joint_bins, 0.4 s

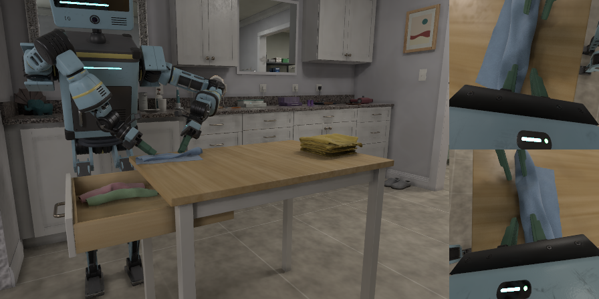R joints 129 -12 -147 102 155 29 118, 425 140 784, 25 73 -64, 94 -1 35, 26. L joints 54 72 -54 118 80 -42 118, 427 265 784, 28 -54 -80, -94 2 -34, 26. Torso joints 407. Base. Camera 1630 -150 1017, -87 45 -18, 46 89 -1

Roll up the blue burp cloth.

125 129 128 124 125 125 128 42 129 125 128 124 129 127 126 44 128 128 128 128
